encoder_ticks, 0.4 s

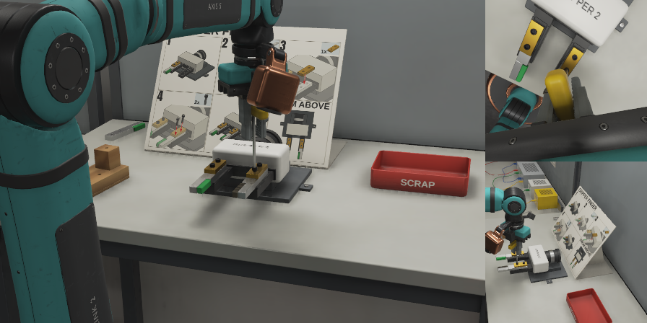R joints 11 -11 107 0 85 129, 533 -91 150, 0 0 -100, 65 -76 0, 17. Base. Camera -666 -395 536, 91 25 -34, 26 -97 -2
2173,1921,3261,2049,3010,3513,17,0,0,2048

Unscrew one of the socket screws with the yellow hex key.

2173,1920,3263,2048,3007,2804,0,0,0,2048
